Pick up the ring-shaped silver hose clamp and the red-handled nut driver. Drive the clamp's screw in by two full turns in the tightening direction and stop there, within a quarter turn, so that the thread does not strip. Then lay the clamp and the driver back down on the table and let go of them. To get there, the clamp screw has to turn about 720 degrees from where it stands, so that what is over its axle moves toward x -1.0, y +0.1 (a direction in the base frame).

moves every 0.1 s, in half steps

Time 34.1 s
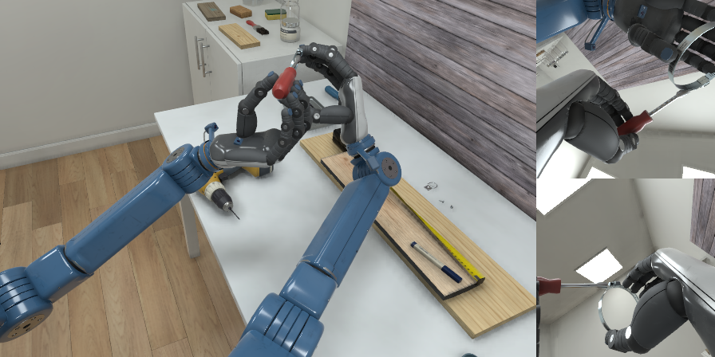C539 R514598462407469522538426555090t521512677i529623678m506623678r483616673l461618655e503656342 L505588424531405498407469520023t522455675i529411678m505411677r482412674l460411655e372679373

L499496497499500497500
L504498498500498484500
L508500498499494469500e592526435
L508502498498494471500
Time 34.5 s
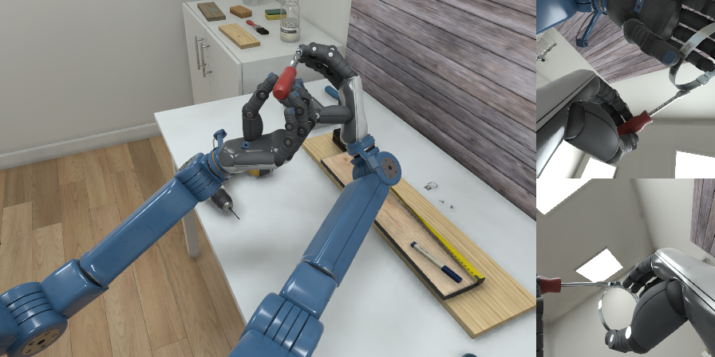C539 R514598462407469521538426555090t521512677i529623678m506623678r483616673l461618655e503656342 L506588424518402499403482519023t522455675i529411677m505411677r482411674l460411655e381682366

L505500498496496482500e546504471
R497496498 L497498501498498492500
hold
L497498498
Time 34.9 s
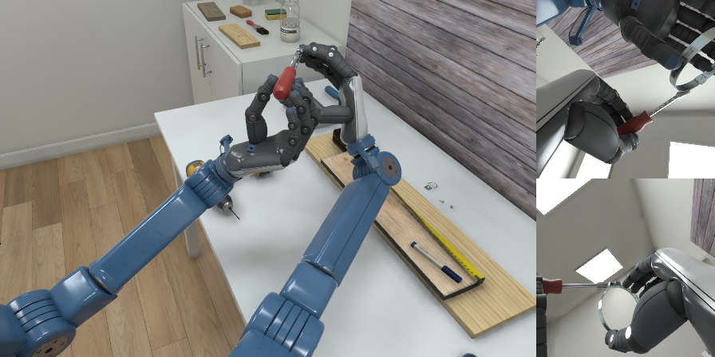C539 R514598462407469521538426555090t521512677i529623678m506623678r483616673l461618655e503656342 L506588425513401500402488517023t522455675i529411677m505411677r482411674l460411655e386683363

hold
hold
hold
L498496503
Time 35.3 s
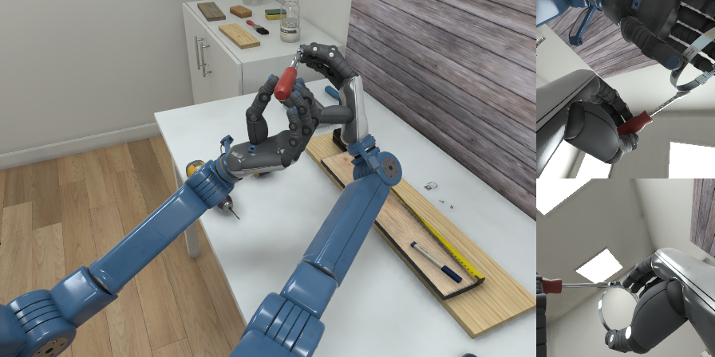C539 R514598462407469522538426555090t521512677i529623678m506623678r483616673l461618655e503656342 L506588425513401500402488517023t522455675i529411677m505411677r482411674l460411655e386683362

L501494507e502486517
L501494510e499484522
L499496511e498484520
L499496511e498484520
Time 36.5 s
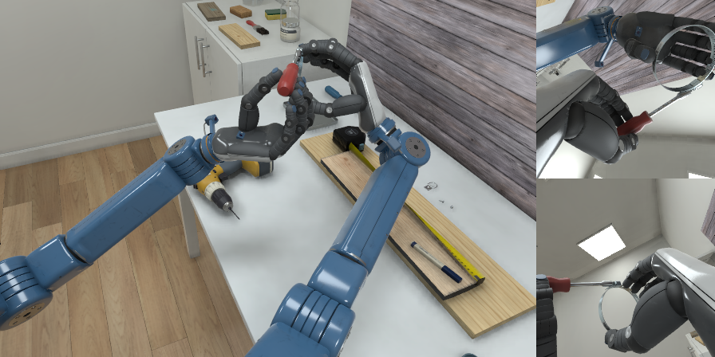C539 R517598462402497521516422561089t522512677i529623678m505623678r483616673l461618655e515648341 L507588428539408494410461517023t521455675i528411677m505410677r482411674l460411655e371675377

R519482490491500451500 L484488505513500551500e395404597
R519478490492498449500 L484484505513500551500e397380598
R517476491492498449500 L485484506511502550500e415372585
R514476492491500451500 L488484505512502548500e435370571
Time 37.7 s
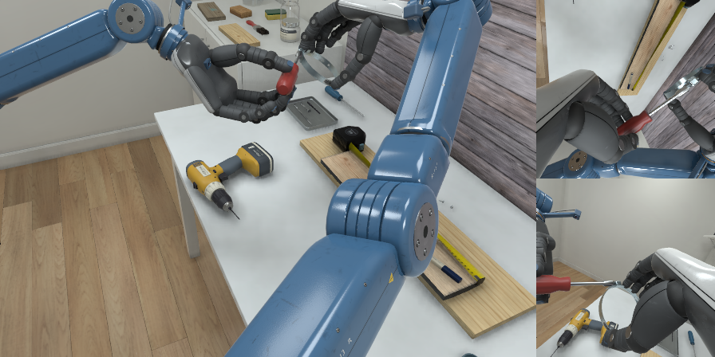C539 R527589460451587508445463575089t522513677i529623678m505623678r483616673l461618655e534594344 L505586429597493478493400500023t522455675i528411677m505411677r482411674l460411655e341598411

R493470496492498449500 L502478501511500550500
R491470495492498449500 L503478499511500550500
R490472494491498451500 L504482498514500549500
R488474493493498459500 L504484498511498541500
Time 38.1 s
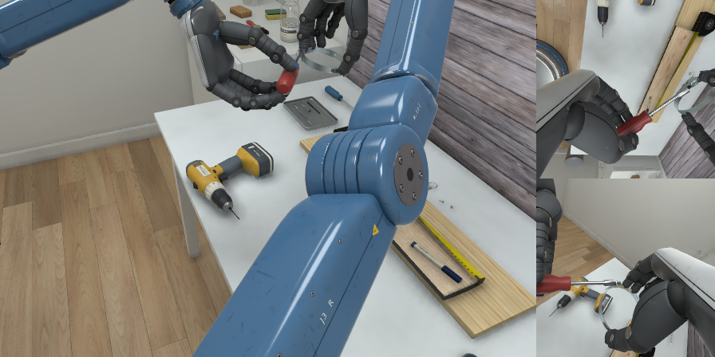C539 R528584460484599500436489576089t522513677i529623678m505623678r483616673l461618655e527576346 L506585429593529478527404492023t522455675i528411677m505411677r482411674l460411655e355576409

R490480494494498469500t501538494 L504486498508498530500
R494490494496498482500 L499492493505498516500
L497496485
L495498481502500501500e498496499
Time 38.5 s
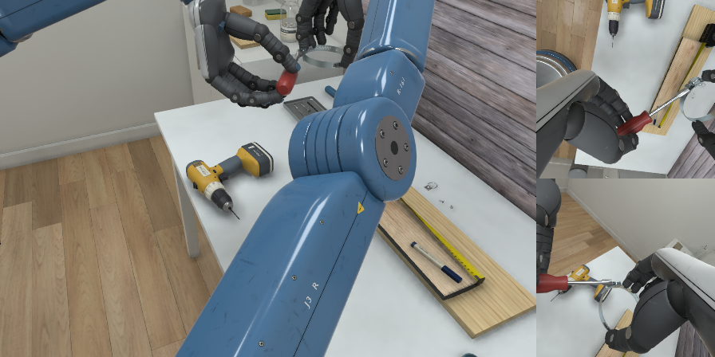C539 R528583460494600498435498576089t521513677i529623678m506623678r483616673l461618655e521569347 L505584427590539480537408490023t522455675i528411677m505411677r482411674l460411655e361568407

L496498479501500498500
R498506492506500515500 L493500484497500485500
R501516489508500534500 L492506491492500466500e451582521
R507530492511502550500 L494514499487500449500e436624524
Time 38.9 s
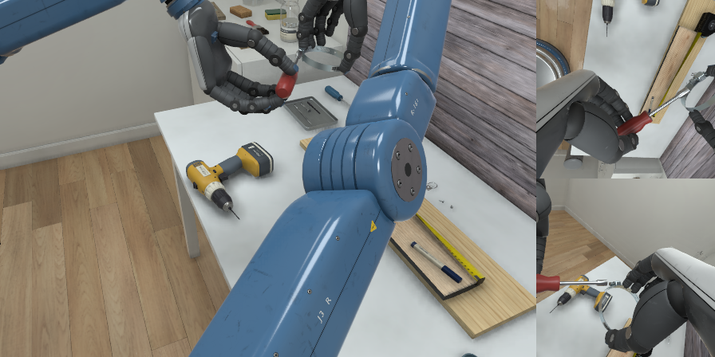C539 R528584459478598502436484575089t521513677i529623678m506623678r483616673l461618655e526575346 L505584424595522479521403493023t522455675i528411677m505411677r482411674l460411655e354574409

R503534495512502560500 L495518502486500439500e428642517
R504538493512502564500 L495516502485500437500
R499532493513502562500 L494514499487500438500
R495530493512504560500 L495514497488500440500
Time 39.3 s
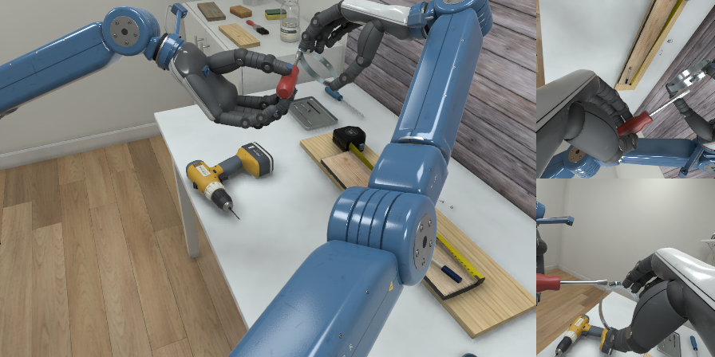C539 R526591460439578512452451573089t521513677i529623678m506623678r483616673l461618655e534597343 L505586425595477480477403503023t522455675i528411677m505411677r482411674l460411655e340603410

R491530495510502556500 L498512496489500443500
R490528497509502553500e494580494 L498512499488500447500
R485524498508502551500 L501512498489500450500
R486524497509502549500 L504512498491498451500
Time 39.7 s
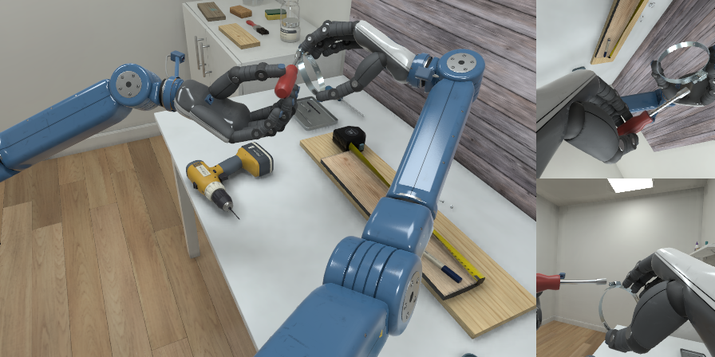C539 R524595460415549518475432569089t521513677i529623678m506623678r483616673l461618655e534619341 L505586424580443484444418510023t522455675i528411677m505411677r482411674l460411655e339632405

R482522499511500550500 L506510497489498450500e559652439
R478522502512500553500 L506512497488498447500i500522492r500501500e576652426
R476520502510500556500 L508512498487498442500e600652407
R474522501510500556500 L508512498487498442500e621644391
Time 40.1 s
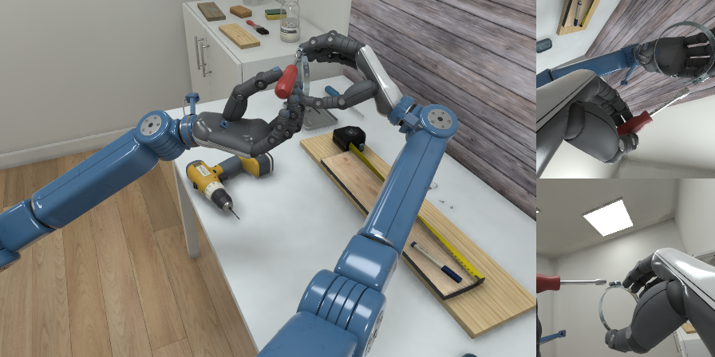C539 R519597461403512521504422563089t521513677i529623678m506623678r483616673l461618655e525638340 L506587424553416490417446516023t522455675i529411677m505411677r482411675l460411655e353661391

R474518501512502553500 L508508498487498446500e634624380
R476512502509502544500 L506506497489496455500e627590388
R482504499504500525500 L504504498493496471500
R489498499501498510500 L499500497
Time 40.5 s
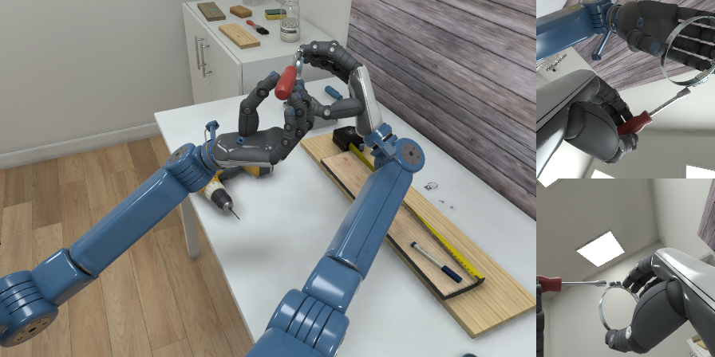C539 R516598461404486523525423558089t521513677i529623678m506623678r483616673l461618655e512651340 L506588425530405496406470517023t522455675i529411677m505411677r482411675l460411655e375680371

hold
R494498499
hold
hold
R497498498
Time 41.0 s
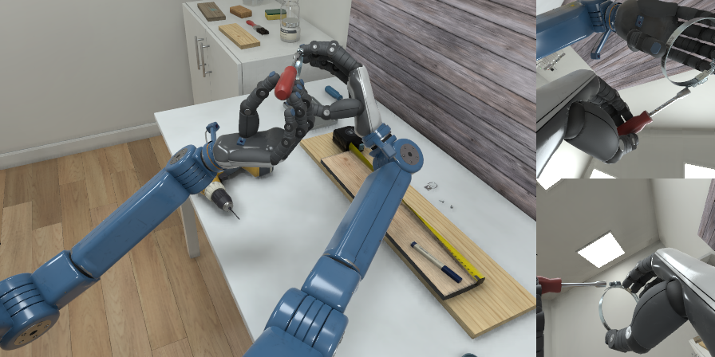C539 R516598461403486522525423558089t521513677i529623678m506623678r483616673l461618655e512651341 L506588424529404496406470517023t522455675i529411677m505411677r482411675l460411655e376680370

R497498498
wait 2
L502498505
L506500510
L505500512
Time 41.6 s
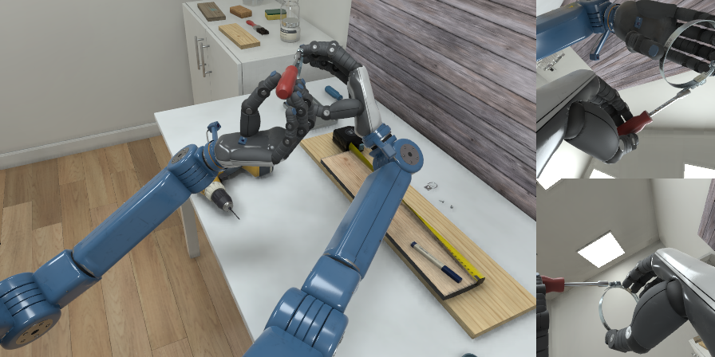C539 R516599462403486522525423558089t521513677i529623678m506623678r483616673l461618655e512651341 L507588426529404496406471517023t522455675i529411677m505411677r482411675l460411655e377680370

L500498512
L499496511
L500496509
L499498506
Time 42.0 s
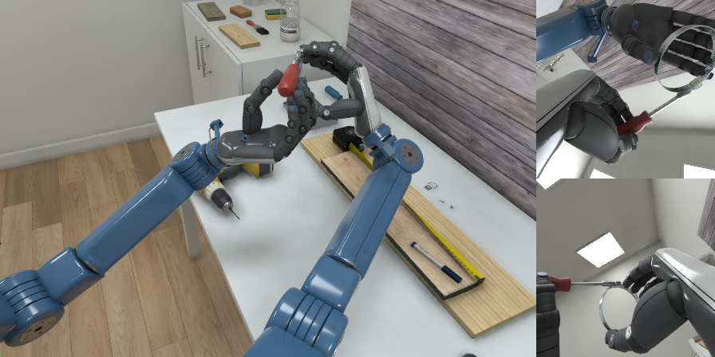C539 R516599462404486522525423559089t521513677i529623678m505623678r483616673l461618655e512651341 L508588428529404496406471517023t521455675i529411677m505410677r482410675l460411655e378679371

R497496494501500498500 L495498504499500502500
R499494493499500490500 L494496503500500509500
R504492493497498480500 L494494503504500518500
R509486492496498470500 L489492503507500529500
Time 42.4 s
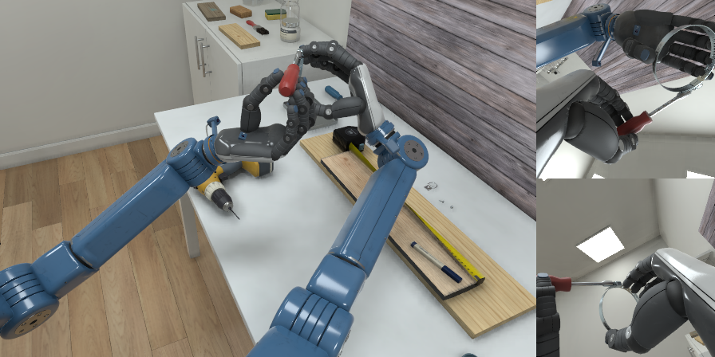C539 R517599462403493522519423561089t521513677i529623678m505623678r483616673l461618655e515648340 L508588428535407495408464517023t521455675i529411677m505410677r482410675l460411655e373676375

R514482492496500463500 L488490505509500537500
R514480492493498459500 L486490504510500540500
R514480492494498458500 L486488504509502542500e404376593
R514478492494500458500 L488488505510502543500e411358588
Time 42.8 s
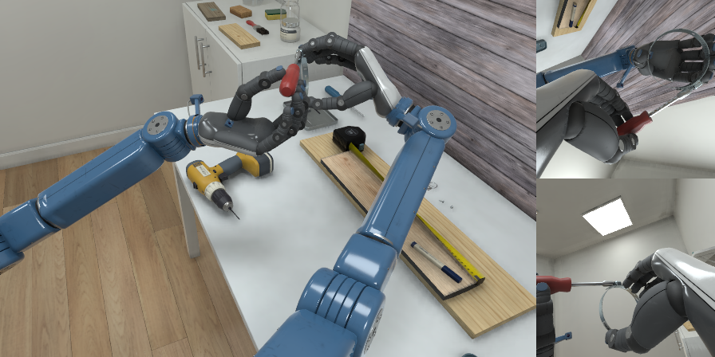C539 R520598461404520520497424565089t521513677i529623678m505623678r483616673l461618655e526636341 L507588428559420490421440515023t521455675i529411677m505410677r482410675l460411655e352657394

R512478491494500458500 L488486505510502543500e426352573
R512476491494498458500 L489486503509502544500t504467487i500521493m501506498e443350560
R511474493492498457500 L491484504511500545500
R508474493492498457500 L491484504512500544500
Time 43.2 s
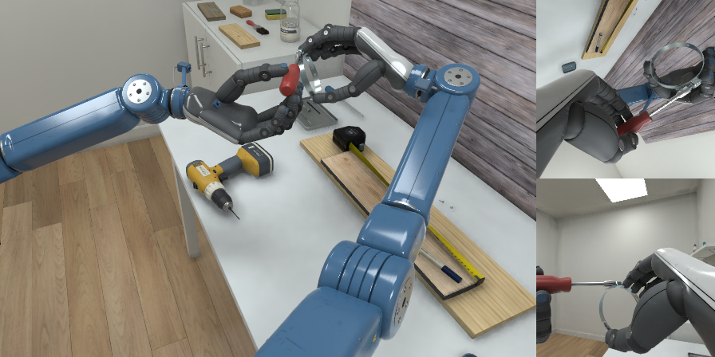C539 R524596461414549516475433570089t521513677i529623678m505623678r483616673l461618655e533620341 L507587429580442485443419511023t522455675i529411677m506410677r482410675l460411655e338626407

R507474492494498458500 L492484502510502543500
R505474491494498458500 L494484503509502544500
R502474492494498458500 L495484504509500544500
R501474494492498457500 L496484502510500543500
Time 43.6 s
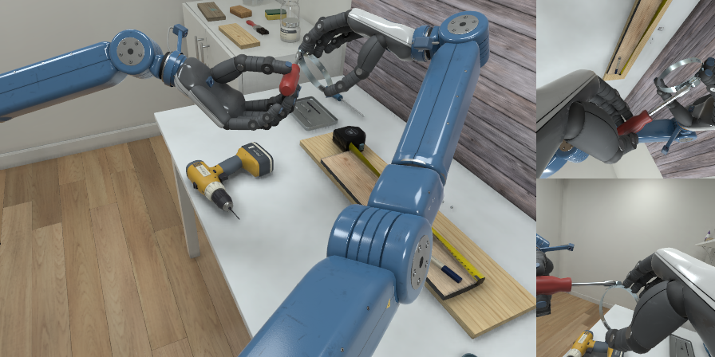C539 R526592460433573511456448573089t521513677i529623678m505623678r483616673l461618655e535603343 L506587429594470482470405506023t522454675i530410678m506410677r482410675l460411655e336600410

R499474493493498455500 L496484502510500543500
R497472494495498456500 L499482502510500543500e541396496
R495472493494496458500 L500482500510500543500e552402493
R492472493491496458500 L502482501510500543500
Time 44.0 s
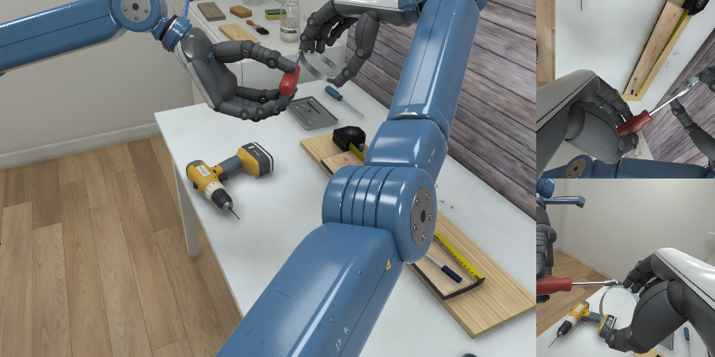C539 R528589460458590506442468575089t521513677i529623678m505623678r483616673l461618655e531586345 L506586429598500480500400500023t522454675i530410678m506410677r482410675l460411655e342579409

R490474494492498457500 L502484501510500543500
R488474493494498458500 L502486501510500543500
R488476493493496459500 L503486499510498540500
R491480492494496467500 L504488500507498532500
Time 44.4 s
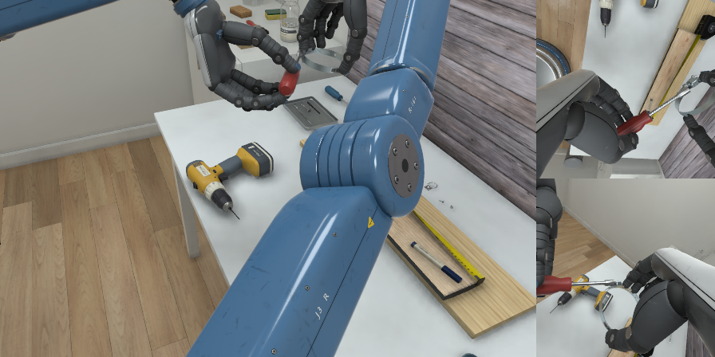C539 R528585460486599499435492576089t521513677i529623678m505623678r483616673l461618655e523572347 L506585429593531480530405493023t522454675i530410678m506410677r482410675l460411655e355563406

R489482491496496475500 L501490498507498525500
R492490491499498486500 L499494493504498514500
L497498485t503468488i499522492m500507497r500503499
L494500478e503494499
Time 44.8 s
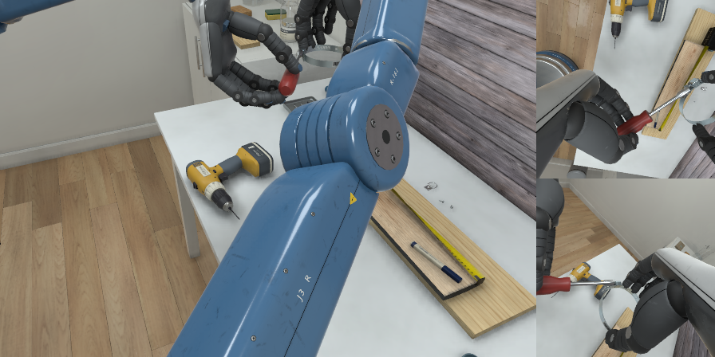C539 R528583460498600497434501575089t521513677i529623678m506623678r483616673l461618655e519566348 L506585428589542481541409491023t522454675i530410678m506410677r482410675l460411655e361557403

L495498476
R494498490501500498500 L494496483
hold
hold
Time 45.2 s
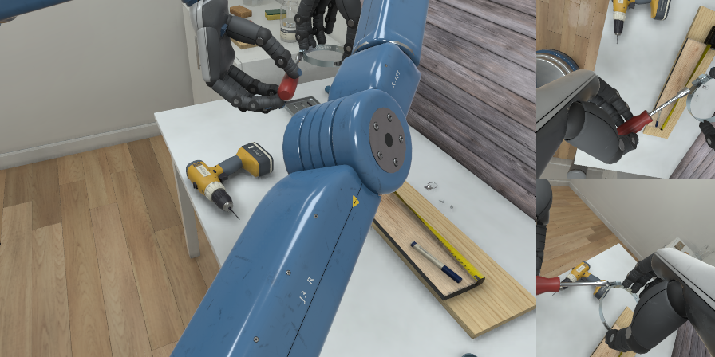C539 R528583460498600497434501575089t521513677i529623678m506623678r483616673l461618655e520567348 L506585425589542482541409491023t522454675i530410678m506410677r482410674l460411655e359556403

L498496499
L498496499
hold
R494504494500504500500 L494498490503504499500
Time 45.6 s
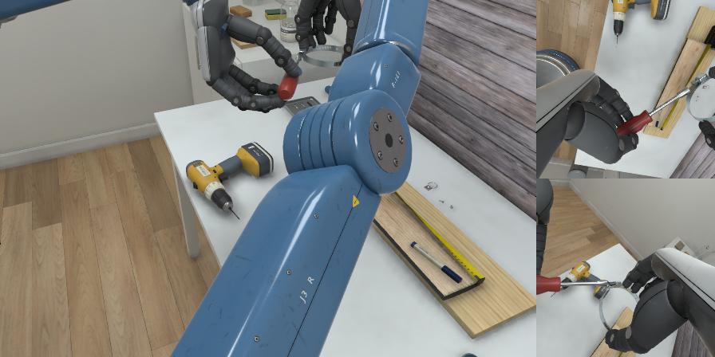C539 R528583460498600497434501575089t521513677i529623678m506623678r483616673l461618655e520567348 L506585425589542481541409491023t522454675i530410678m506410677r482410674l460411655e359556403

R496512500500512500500 L487502474505512498500
R497524505500524500500 L477508468509522496500
R496534507503532499500 L470516472515536494500
R494544506503538499500e544584488 L464524475520548493500
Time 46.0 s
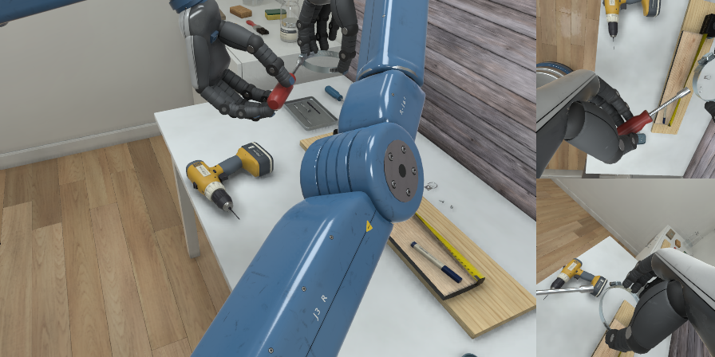C539 R528588462499600498447501585089t521513677i529623678m506623678r483616673l461618655e527580347 L502587419586541470536409478023t522454675i530410678m506410677r482410674l460411655e354559405

R493560508502546501500e541586484 L454532479526560490500
R492574509503554499500e535592483 L445538483531568485500
R490584513503558499500e525588484 L440544489534572485500e459564516
R489586512503558499500 L439546491534572485500e461562512
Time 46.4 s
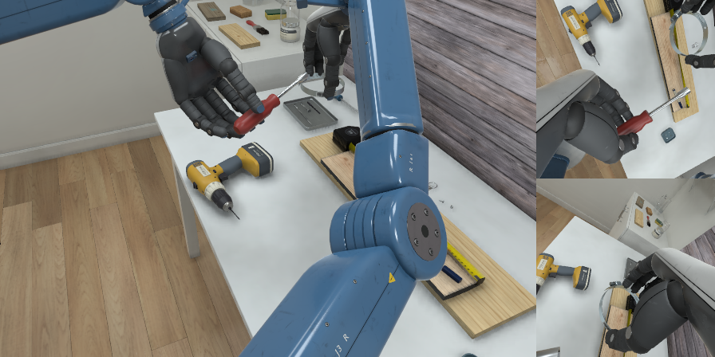C539 R527604465499600500484500599089t521513677i529623678m506623678r483616673l461618655e536600342 L490596414567545441508416446023t522454675i530410678m506410677r482410674l460411655e344570408

R490586510501556498500 L440544492535572483500e465560510
R491588508501552498500 L439548493536572481500e464562507
R492588509501550498500 L440546496539570480500
R492588509499550497500 L440546496539568480500
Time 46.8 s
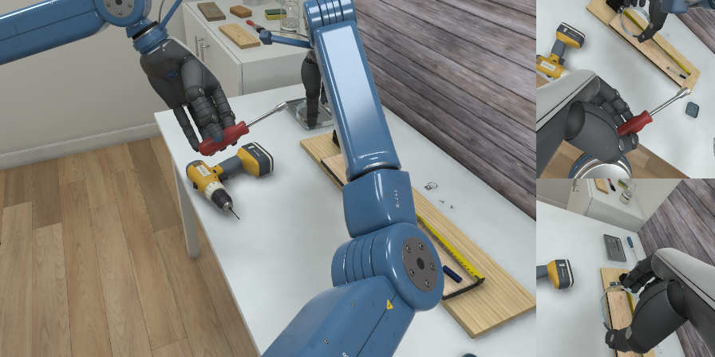C539 R525623468500600501526499597089t521513677i529623678m506623678r483616673l461618655e537613340 L475607412537557426464436432023t522454675i530410678m506410677r482410674l460411655e335582409

R492588509499548497500 L439548493539568480500
R491588508499546497500 L438548495539568480500
R492590507499544497500 L438546495539568480500e471548498
R493588508499544497500 L438546495540568481500e468542496
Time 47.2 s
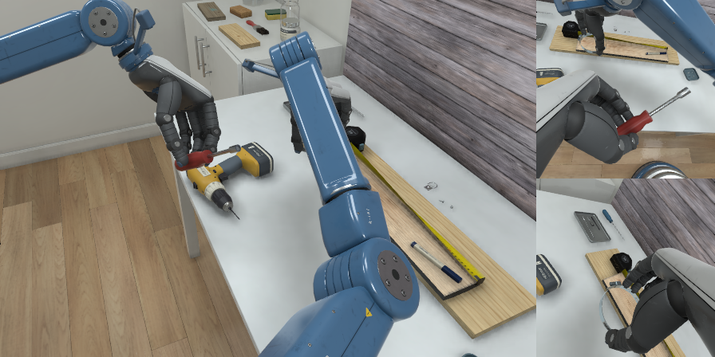C539 R524643470501600501558499581089t521513677i529623678m506623678r483616673l461618655e531623341 L461619412509575435424463447023t522454675i530410678m506410677r482410674l460411655e327593409

R494588506498542496500e466516515 L438548492541568480500e464542494
R493590505498540496500e449526526 L437548494541566480500e463544488
R495586504499538497500 L437546494541566480500e459542488
R493590505498534499500 L435546493543566481500
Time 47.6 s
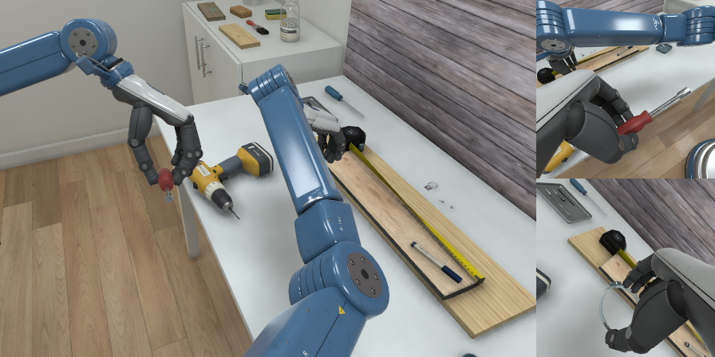C539 R523663472501600500580499559089t521513677i529623678m506623678r483616673l461618655e522629345 L446631412496592462402489485023t522455675i530410678m506410677r482410674l460411655e316601406

R496590502499528497500 L437548494545566482500
R496586500499522497500 L440546496542564482500
R498572499499514497500 L450536495533552486500
R499554497 L464526495523536492500
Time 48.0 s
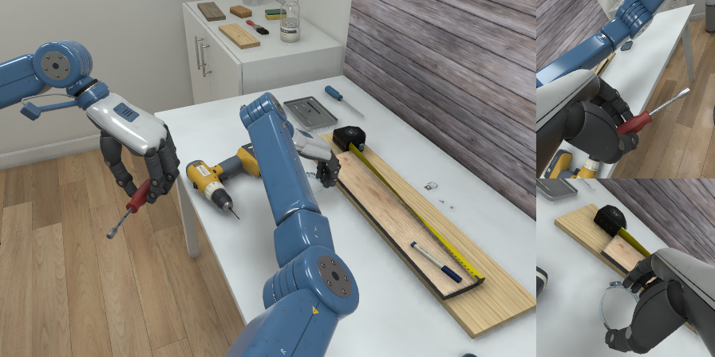C539 R522681473502600499590498545089t521513677i529623678m506623678r483616673l461618655e514635348 L433641414499600495404501529023t522455675i530410678m506410677r482411674l460411655e305609402

R500542496 L483514497511518497500
R502534497 L497502498
R501526498
R499518497
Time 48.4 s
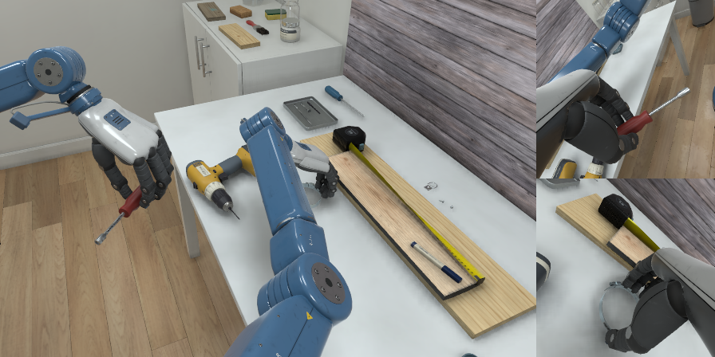C539 R522690473503600499590498545089t521513677i529623678m506623678r483616673l461618655e512638347 L431643414501600500407501536023t522455675i530410678m506410677r482411674l460411655e303610400

R500510496 L501498498499500502500
R500504496
hold
hold
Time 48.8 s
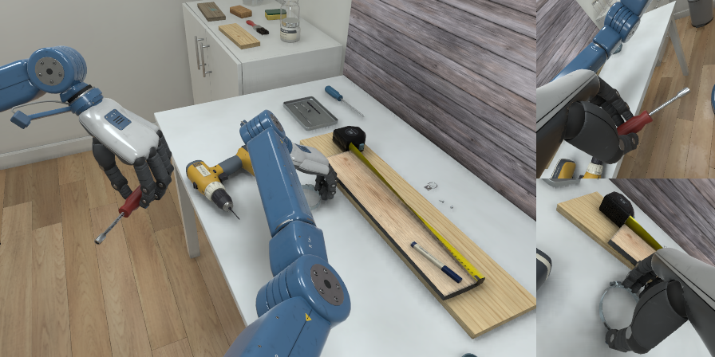C539 R522691473502600499590498544089t521513677i529623678m506623678r483616673l461618655e512639347 L431643414500600499407500536023t522455675i530410678m506410677r482411674l460411655e303610401

hold
hold
L504496498
hold
L504498498
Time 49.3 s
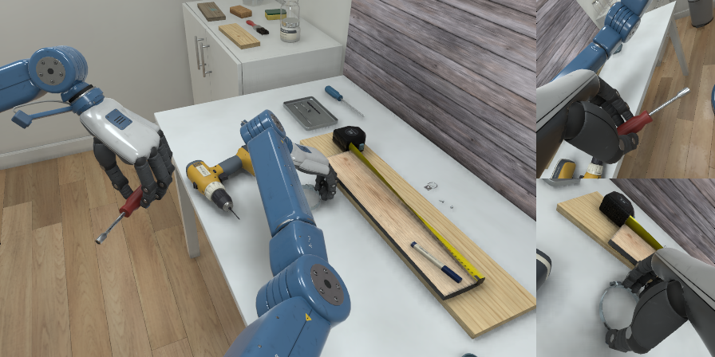C539 R522691473502600499590499544089t521513677i529623678m506623678r483616673l461618655e512639347 L431643414500600499407500536023t522455675i530410678m506410677r482411674l460411655e303610401

Lt504468488m500506498r500503499
hold
Rt502528497i500481499m500488499
R500500496t501510500i500493500m500496500
R500498496t500499500i499500500m500501500
Ri500501500r500501500l500501500
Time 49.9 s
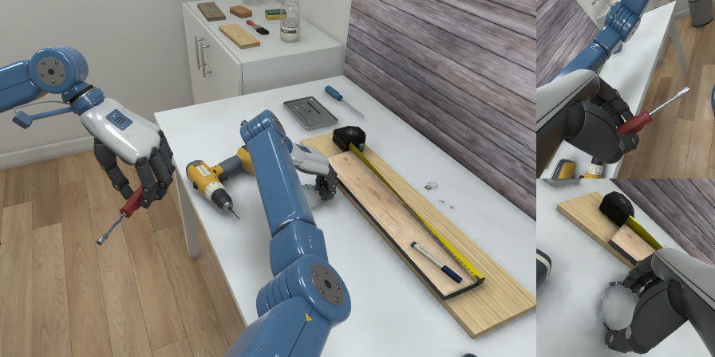C539 R522691473502600499590499544091t521511677i530624678m506624678r483616673l461618655e512639347 L431643414500600499407500536023t523455675i530410678m506410677r482411674l460411655e303611401

R502496497i500501500m500501500r500502500l500502500
R502486497t500499500i500501500m500501500l500502500
R502472497t500498500i500502500m500503500r500504500l500503500
R503454495t500493500i500506500m500507500r500509500l501504501e505476507
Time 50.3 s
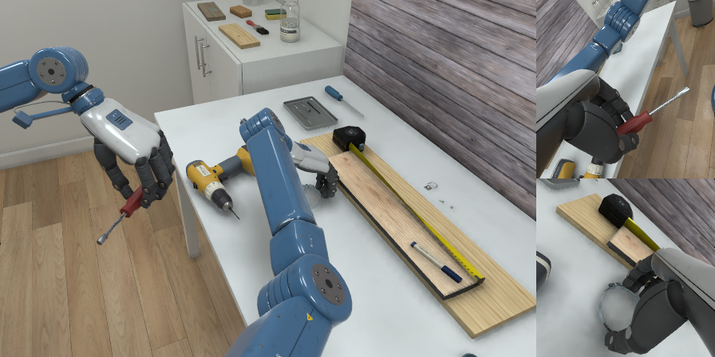C539 R522688473503600499590498545095t521510677i530626678m506626678r482618673l461621655e512638347 L431643414500600499407500536023t523455675i530410678m506410677r482411674l460411655e303610401

R508440486500498500500t500490500i500509500m500509500r500514500l500513498 Le503496502
R520422468t500490500i500509500m500509500r500513500l500513496
R536410449499496502500i500505500m500504500r500508500 L505496496502502501500
R550414432499494502500t500498500i500501500m500501500 L524500490502508501500
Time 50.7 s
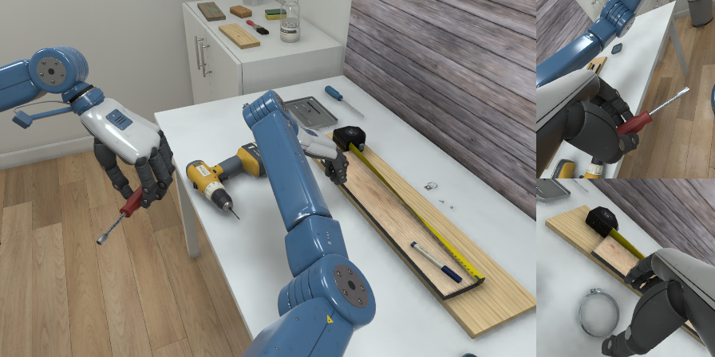C539 R526673467504600500589497546117t521498677i530636678m506637678r482634673l461635652e522635343 L431643414500600500407500537023t523455675i530410678m506410677r482411674l460411655e304609401

R559426421498492503500i500498500m500498500 L548504484500516500500
R564440415498492503500e580498444 L577512477500522500500
R567450409498494503500m500498500e578498439 L598516473502526501500
R569458406495494504500e572500433 L607518469502528501500
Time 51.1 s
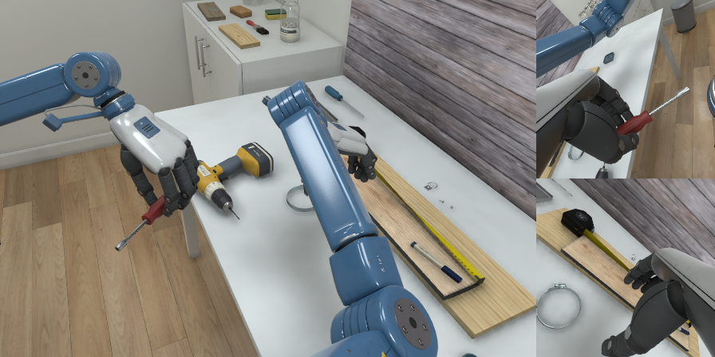C539 R539659449504600501586496550115t521498677i530634678m506635678r482635673l461636651e541636329 L447646410500600500414500551023t523455675i530410678m506410677r482411674l460411655e320612406

R570460404495494504500 L607518469500528500500t502468488r500503499
R568464403496494502500 L605522469501526498500
R567470402498494503500 L604524471501524498500e621512506
R569472401498492503500 L602526470503524499500e622508500
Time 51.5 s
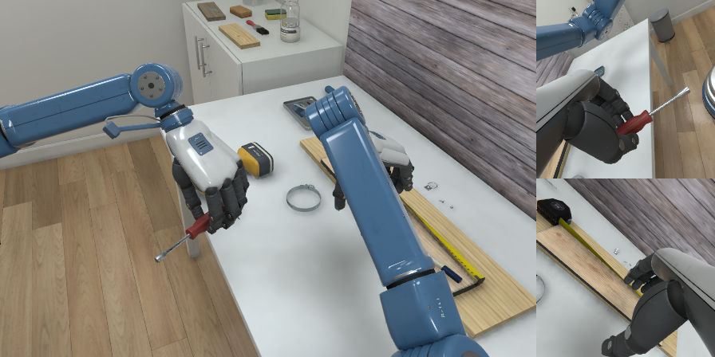C539 R554652429502600501584497554115t521498677i530634678m506634678r482635673l461636651e556637311 L470651404499600499426500567023t522455675i530410678m506410677r482411674l460411655e346614409

R569476401496492502500 L602526470503524499500e621508493
R569478401496494502500 L601530472501524498500e621508486
R569480401496494502500 L600532474501522498500
R568482400496494502500e546484402 L598538473502522497500
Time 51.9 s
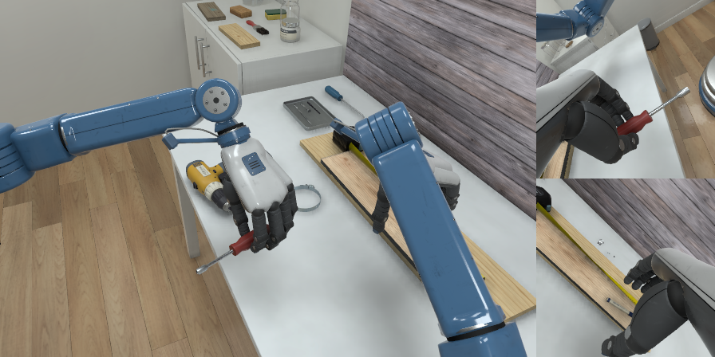C539 R570648408502600501581498559115t521498677i530634678m506634678r482635673l461636651e568637290 L493659398499600499439500580023t522455675i530410678m506410677r482411674l460411655e373616407

R566484404498494503500 L594542472504522498500
R555486419499494502500 L591548473503522499500
R542492439499496502500 L588556474501522498500e622508447
R520496468 L579568478502522497500e607490448
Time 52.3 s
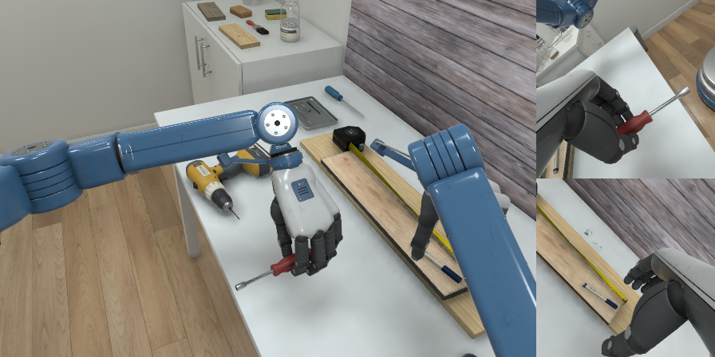C539 R582646390501600501578499562115t521498677i530634678m506634678r482635673l461636651e576633270 L514670392498600498454501589023t522455675i530410678m506410677r482411674l460411655e399618397

R506496490 L566574485504518498500e600478449
L542568491504510498500e572496458
R496496500 L521560496e542516471
L503548499
